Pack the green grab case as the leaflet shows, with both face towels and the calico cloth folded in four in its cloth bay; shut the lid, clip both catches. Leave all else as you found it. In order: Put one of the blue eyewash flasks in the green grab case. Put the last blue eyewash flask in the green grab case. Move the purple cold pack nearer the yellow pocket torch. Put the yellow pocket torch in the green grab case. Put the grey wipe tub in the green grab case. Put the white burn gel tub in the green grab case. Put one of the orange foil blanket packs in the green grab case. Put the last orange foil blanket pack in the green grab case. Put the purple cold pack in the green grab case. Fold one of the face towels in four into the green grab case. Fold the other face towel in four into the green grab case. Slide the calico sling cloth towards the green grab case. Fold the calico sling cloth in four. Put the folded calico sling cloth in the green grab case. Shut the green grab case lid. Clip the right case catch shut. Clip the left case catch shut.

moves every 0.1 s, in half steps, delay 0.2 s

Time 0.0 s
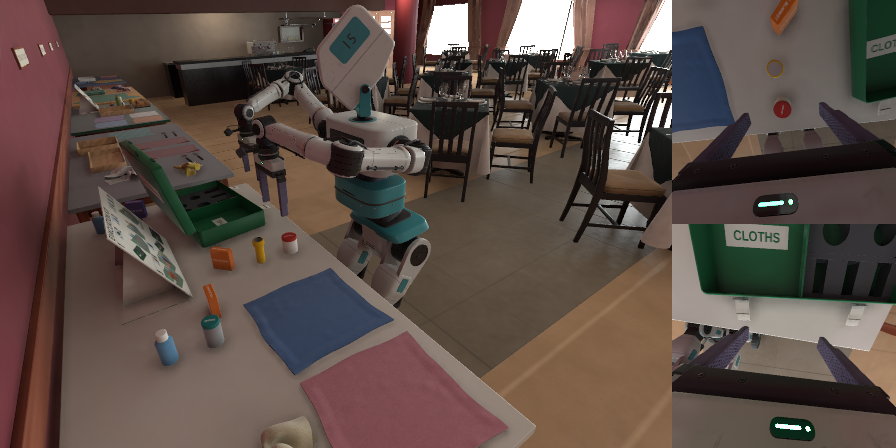C528 R405638621500600500443500582128e450552678 L445630522500600500443500582128e504574476

hold
L506494488
L516484470498500502500
L529470448497500505500
L538460430495500505500
L542456421495500505500
L543456419495500507500e570480458
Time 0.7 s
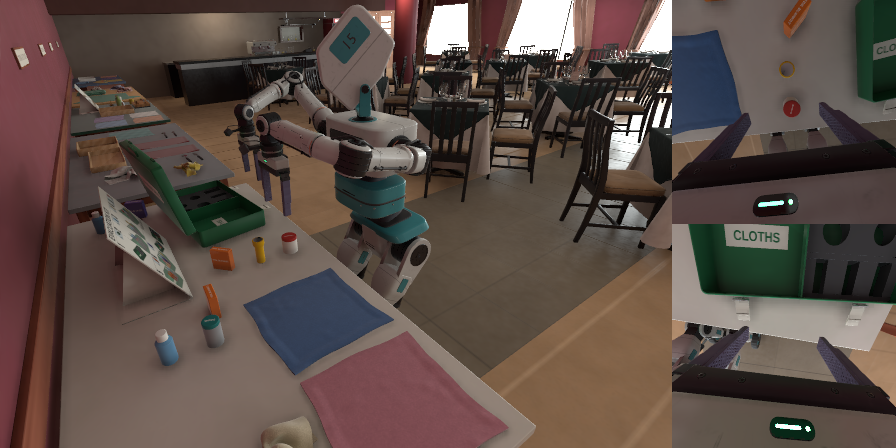C528 R405638621500600500443500582128e450552678 L449625513497600498443500582128e509573472

L543454419495500507500e578466464
L543454419495500505500e575470471
L543454419495500505500
L543456419495500505500
L543456419495500505500e571478486
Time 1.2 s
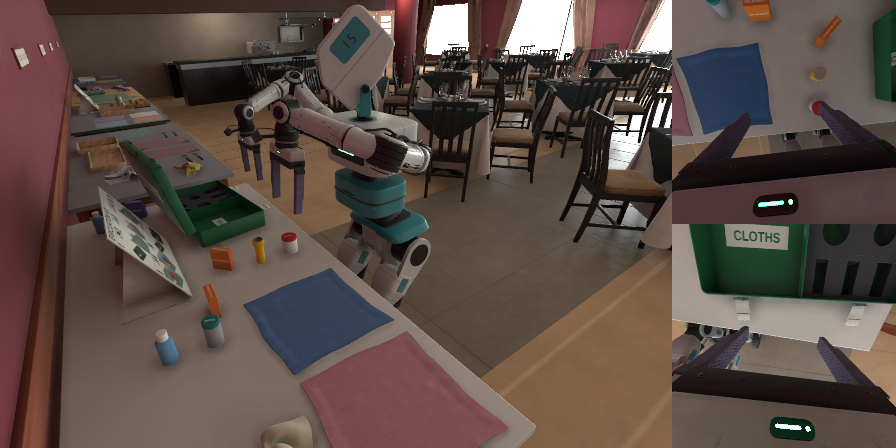C528 R405638621500600500443500582128e450552678 L461613491490599494443499582128e529567461

L543454419495500505500e570476490
L543454419493498506500
L541456419493498506500
L541454419495500505500e557488499
L543454419495500505500e556486502
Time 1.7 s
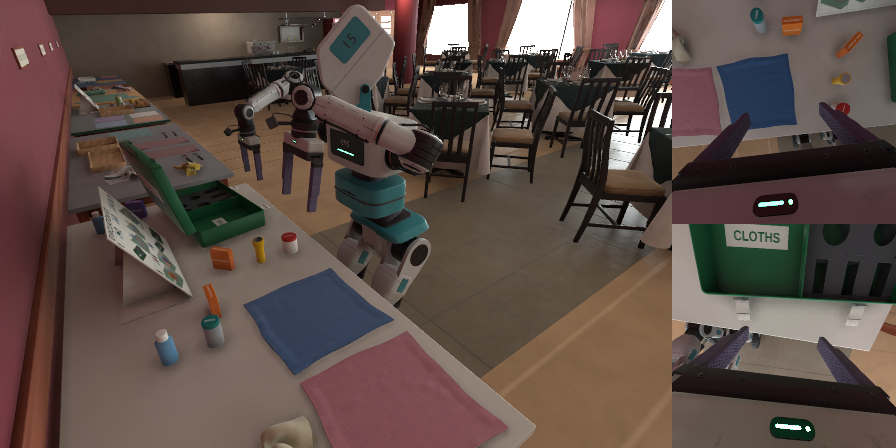C528 R405638621500600500443500582128e450552678 L473600468484598490443500582128e548564456

L543454419494500508500e547496500
L543456419493500506500
L543454419495498505500
L542454421495498505500
L536462432495500505500
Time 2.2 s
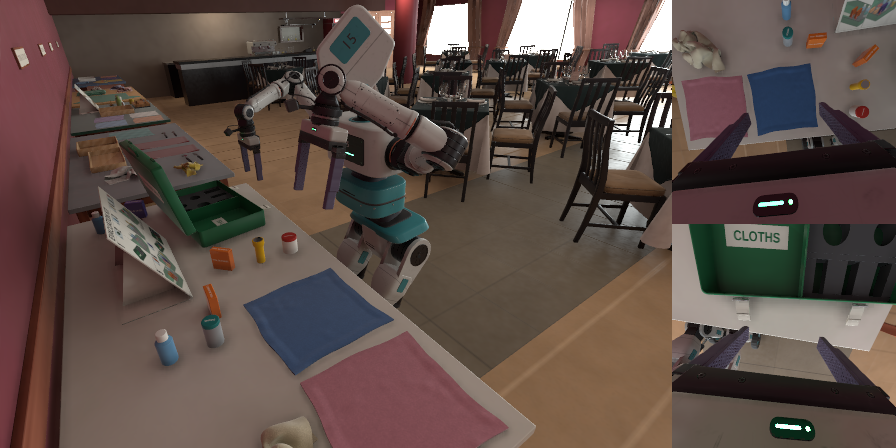C528 R405638621500600500443500582128e450552678 L484588446479597486444500583128e562563455

L525472449495500505500
L516484470
L506494488
hold
hold
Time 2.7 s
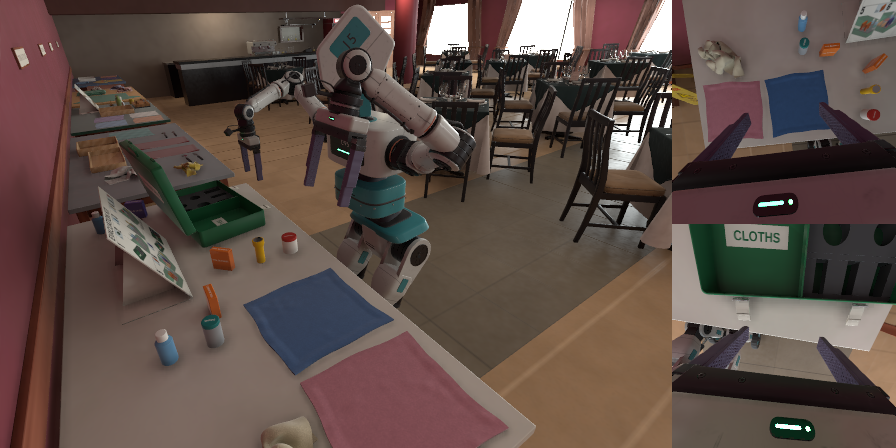C528 R405638621500600500443500582128e450552678 L492580432474595483443499582128e566563455

L500500500
B500500502
B501500507
B501500513
B502500520
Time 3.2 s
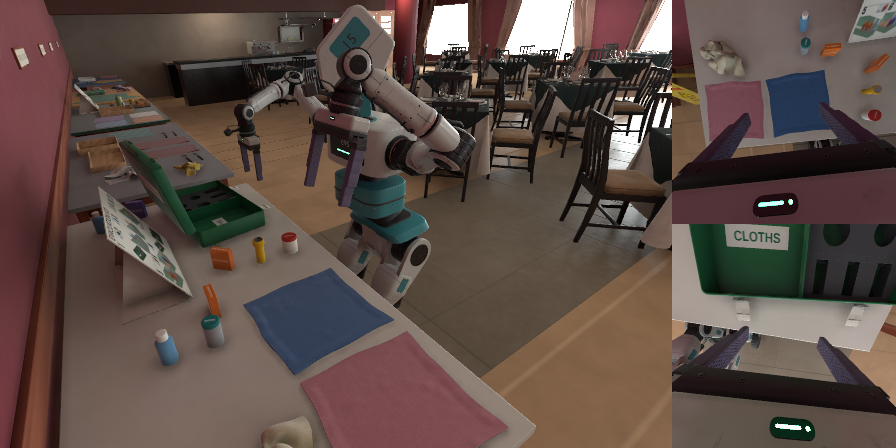C528 R405638620500600500443500582128e450552678 L492580432475595482443500582128e566563456

L502500500 B502500527
R500500498 B503500533
B504500539
B504500545
B505500550
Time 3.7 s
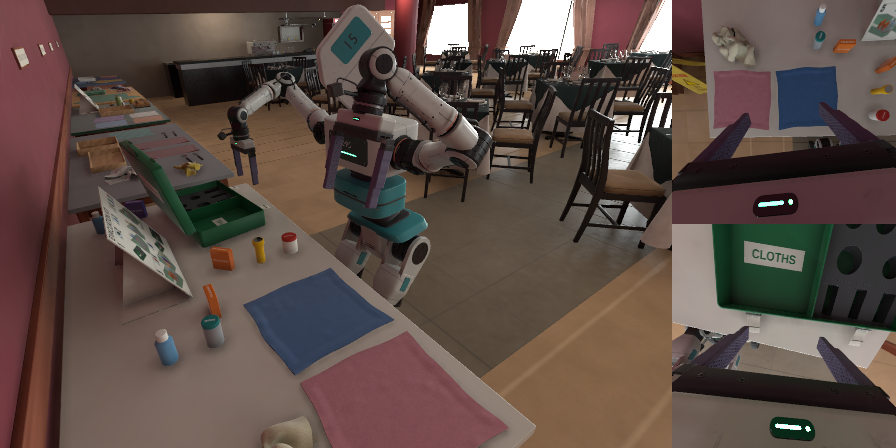C528 R401638606500600500435500576128e441552670 L507580427476595480435500576128e576563458

L502500500 B505500555
R500500498 L502500500 B506501561
B506501566
B506500569
B506500572
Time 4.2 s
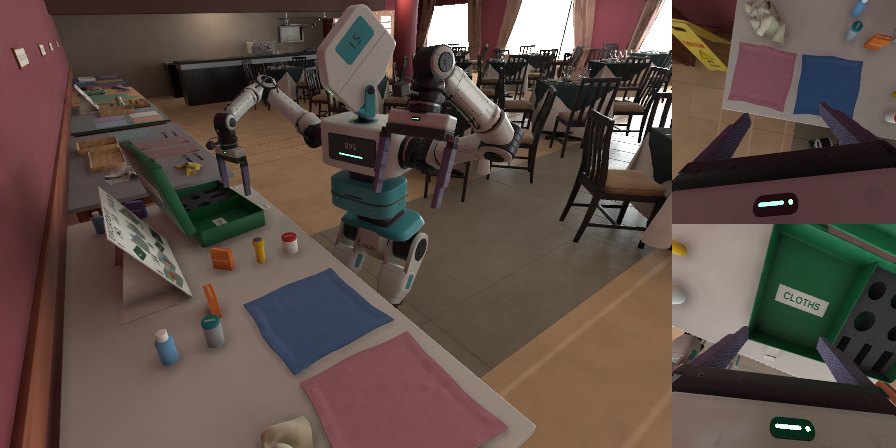C528 R397638576500600500421500561128e424552647 L538580423481595475421500561128e599563467

R500500500 B507501575
B507501578
L502502500 B508500581
B508500583
B508501583
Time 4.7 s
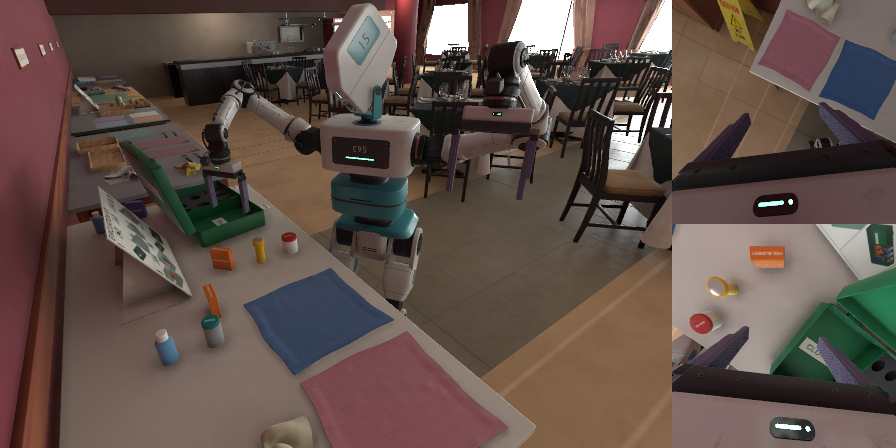C528 R403638534500600500407500536128e408551611 L581580427489595471407500536128e626563486

B507501583
L502500500 B507501583
B507500583
B508500582
B508501581
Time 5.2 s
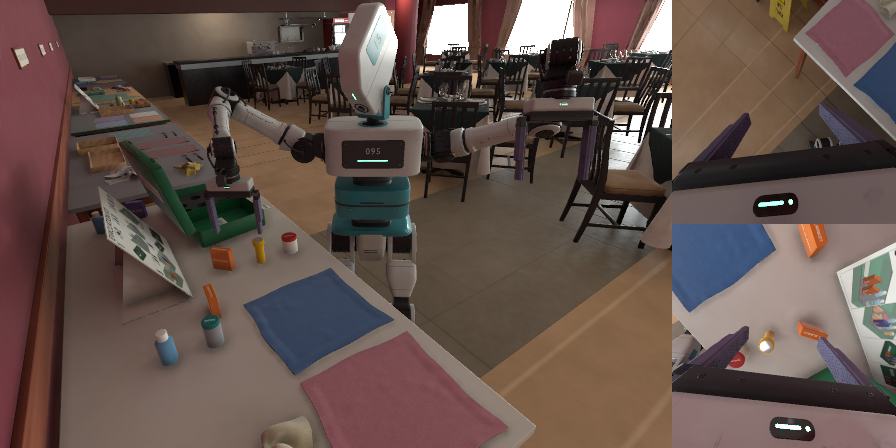C528 R422638492500600500400500505128e403551566 L625580447498595469400500505128e649563517

B507501578
B507500575
B507500572
B506501569
B506501565
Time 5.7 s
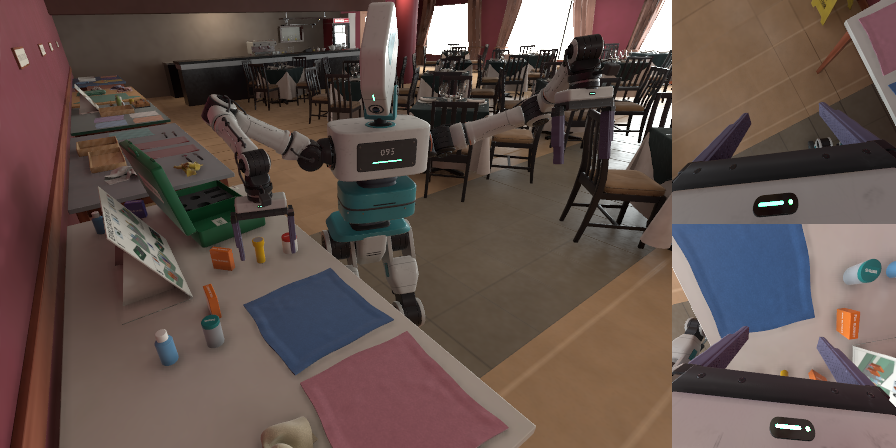C528 R452638459500600500403500475128e412551524 L659580477508595470403500475128e661563551

B505500560
L498500498 B505500555
B505500549
B504500544
R498500500 B503500538
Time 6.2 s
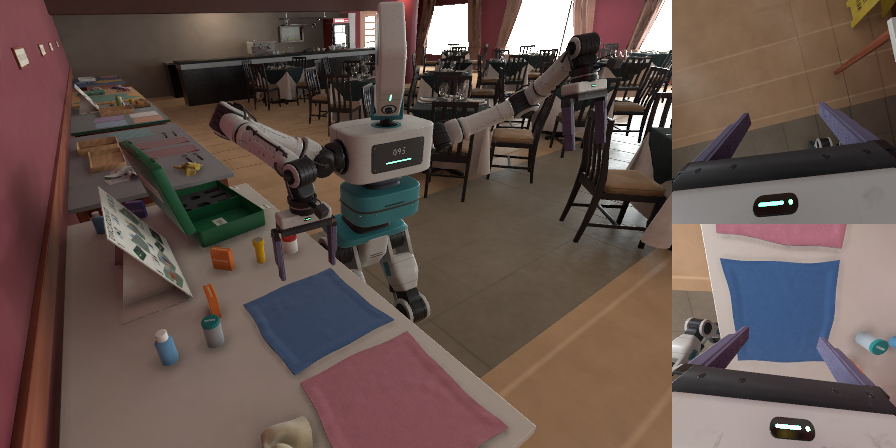C528 R480638441500600500412500453128e427551494 L678580506514595473412500453128e663563580

B503500532
B503500526
L500500498 B502500520
L500500498 B501500513
R498500500 B500500506
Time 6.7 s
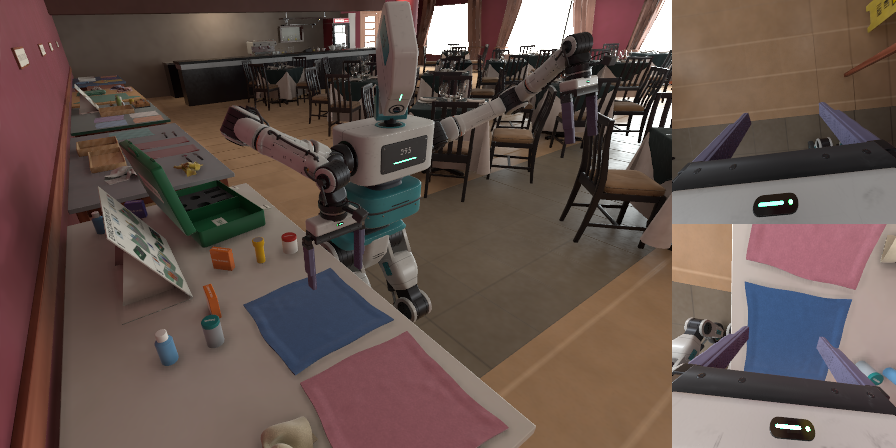C528 R498638434500600500418500442128e439552479 L685580523518595475418500442128e661563597

L500500498
hold
hold
hold
R481500496498508500497
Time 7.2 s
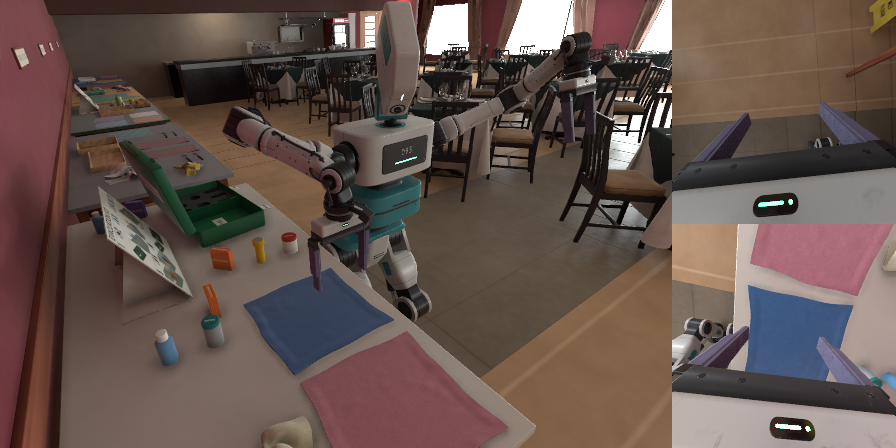C528 R499638433500600500419500441128e441552477 L686580526518595475419500441128e660563599

R459502489496518501491
R439502483492526500500
R424500480490530500485
R417500478490534502500e478486550
R415502478490534502495e488480548
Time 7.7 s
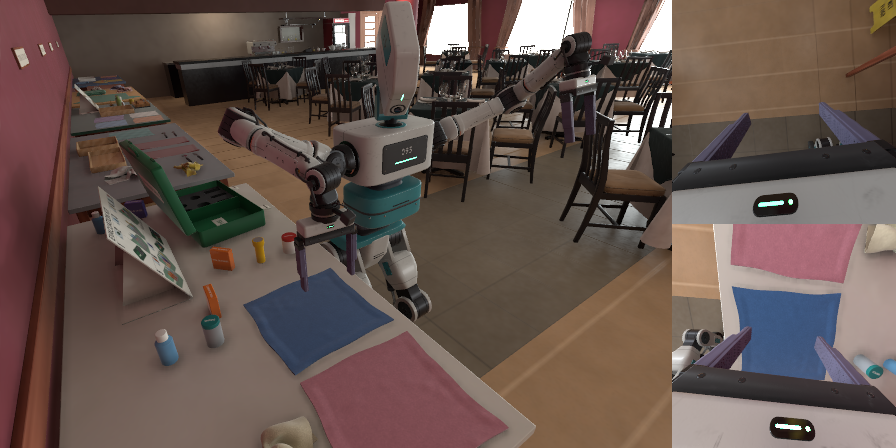C528 R489638431500600496411498453113e436553482 L686580526518595475419500441128e660563599

R415502478490534502500
R415500478490534502494
R415500478490534502500
R417502478490534500494
R417502478490536500500
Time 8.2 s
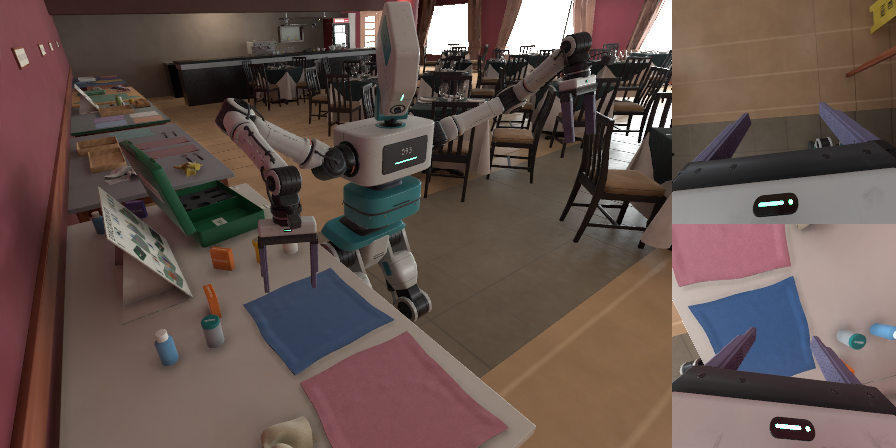C528 R466638425497599487401495485102e432550494 L686580526518595475419500441128e660563599

R415500478490536502494
R415500478490534502500e503490514
R416502480490534502494
R416502480490534502500
R416500480490534502495
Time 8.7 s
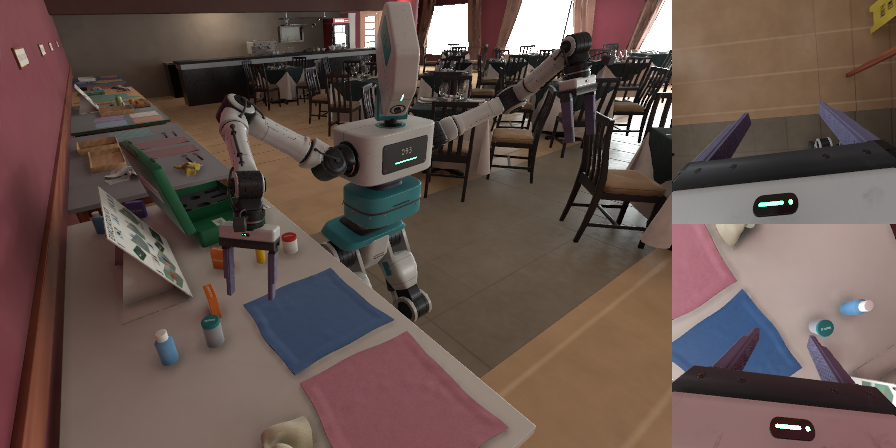C528 R443639419491598480402495518084e431548501 L686580526518595475419500441128e660563599

R416500480490534502500
R415502478490534502494
R413502477490534500500
R413506477490532500497
R411518477492526502500
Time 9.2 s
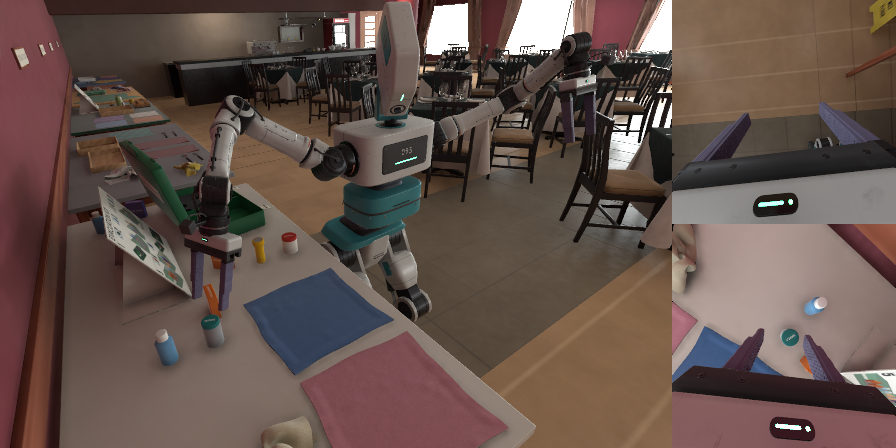C528 R419639413483595476413497550073e430549501 L686580526518595475419500441128e660563599

R414530474494520501500e491528471
R434534478496510501500
R458528485498504502500
R480514492
R493504497
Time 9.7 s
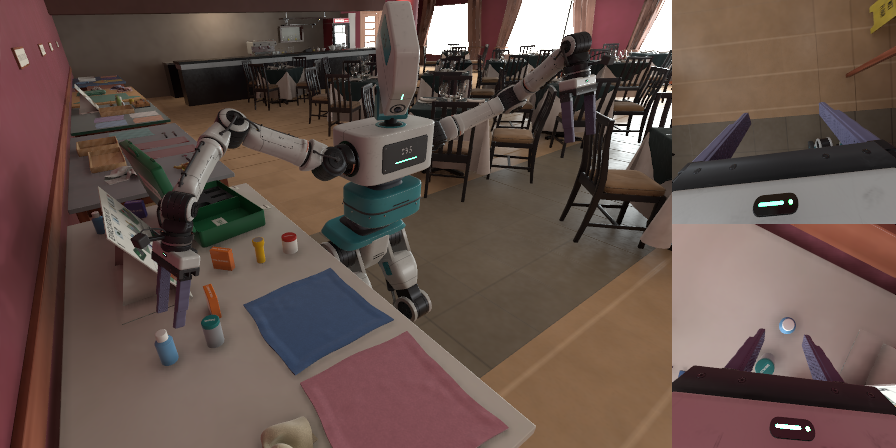C528 R398646407479594474424501565070e427557495 L686580526518595475419500441128e660563599

hold
hold
R500512498
R495524495500498500495
R492538492
R489544488500500500491
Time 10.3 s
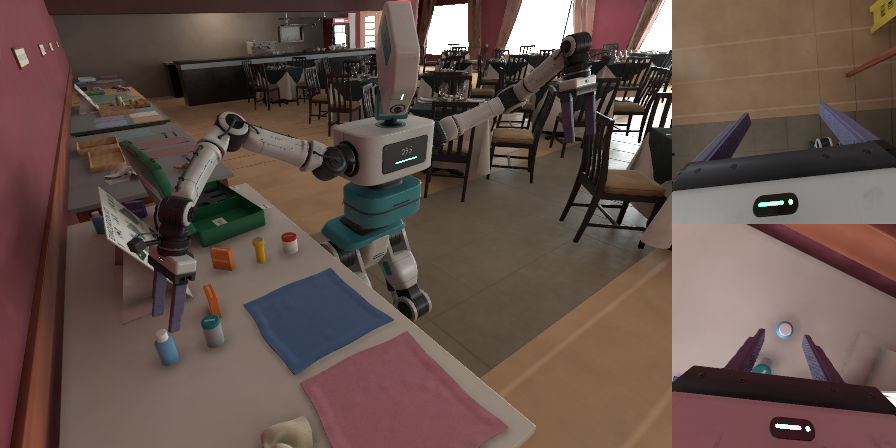C528 R396647407478594474424500565070e427559493 L686580526518595475419500441128e660563599

R487548489
R489546488
R490536492
R493524495
R497512497
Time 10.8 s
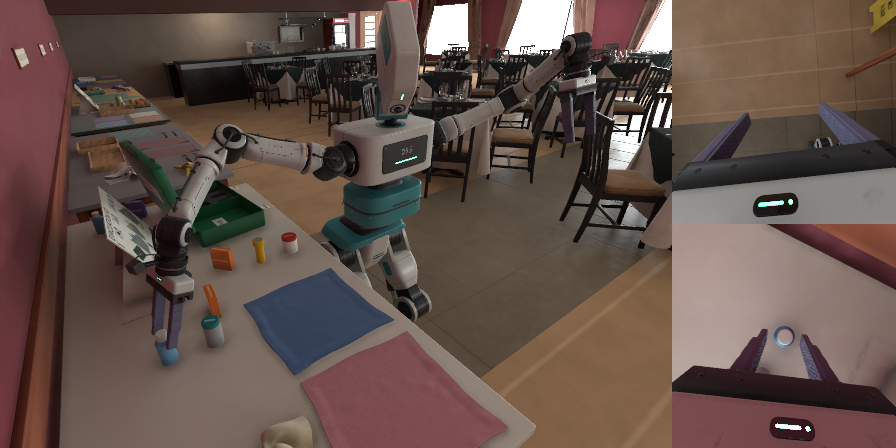C528 R394659404478594474424500565061e425566488 L686580526518595475419500441128e660563599

hold
hold
hold
R500500500500500500495
hold
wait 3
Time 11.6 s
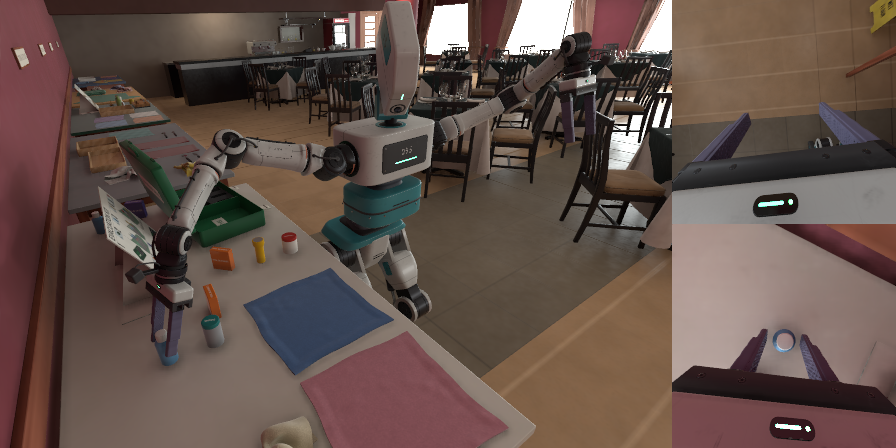C528 R393663403478594474424500565061e425568487 L686580526518595475419500441128e660563599

R500500500500500500495
hold
R500500500500500500495
hold
R500500500500500500495
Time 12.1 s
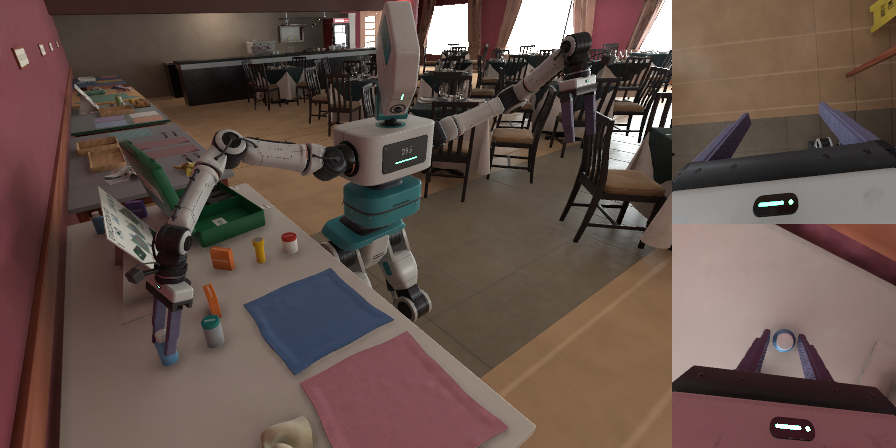C528 R393663403478594474424500565051e425568487 L686580526518595475419500441128e660563599

hold
R500500500500500500495
hold
R500500500500500500495
hold
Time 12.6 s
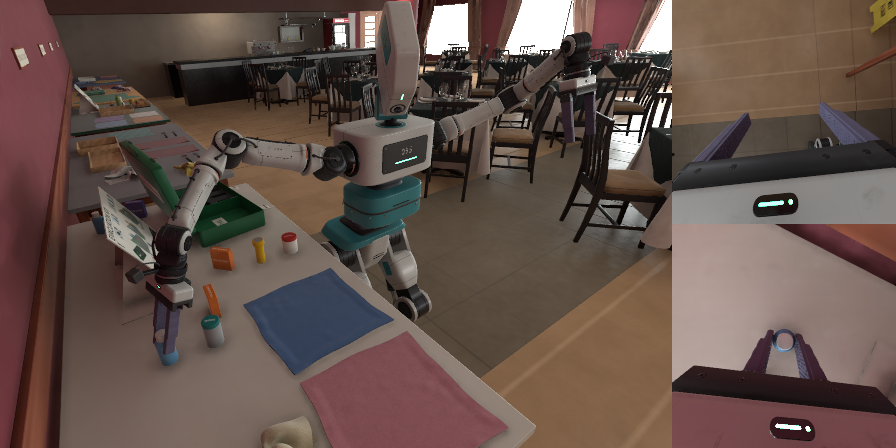C528 R393663403478594474424500565039e425568487 L686580526518595475419500441128e660563599

R500500500500500500495
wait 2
R502476502
R505448503
R505420505
R512408508500498500500
R531410511500494500500
R553422519500490500500e513448538
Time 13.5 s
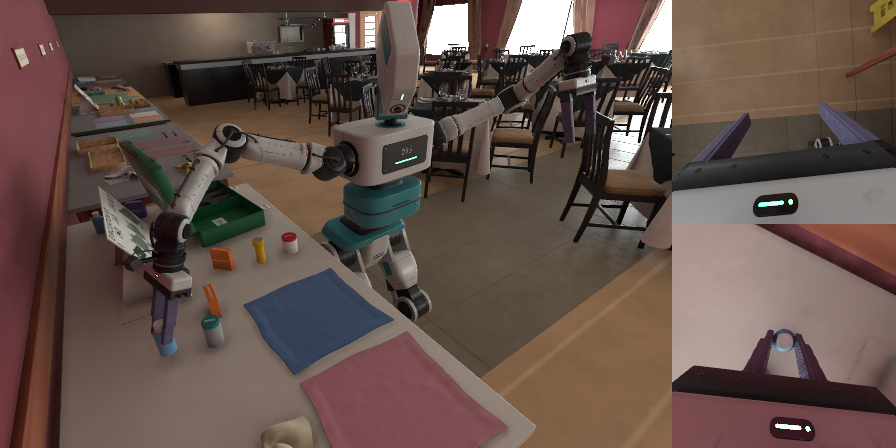C528 R393653403478594474424500565039e426564490 L686580526518595475419500441128e660563599

R575450524500486500500e515448540
R591476529500484498500e513458538
R599494529500482498500
R599502531500480498500
R599504531502480498500
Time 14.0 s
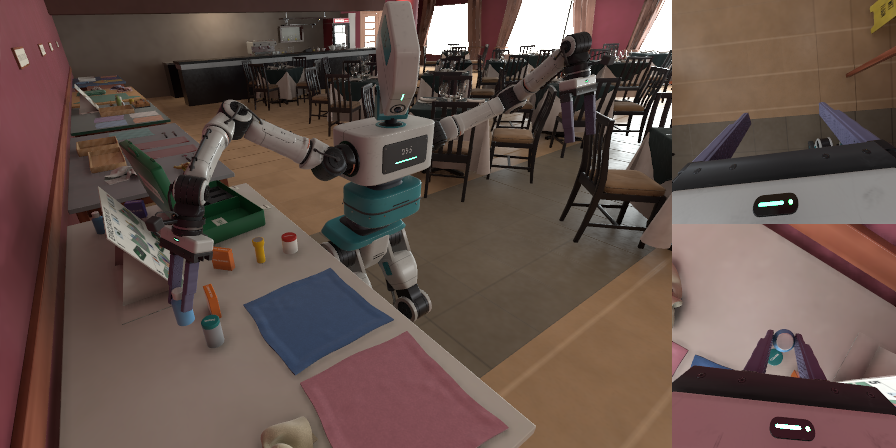C528 R410636409480594471417500556039e429551500 L686580526518595475419500441128e660563599

R599504531502480498500
R601504531502480498500e498498517
R599504531500480500500e485516516
R599502531500480500500e483522508
R599502529502480498500e492512500
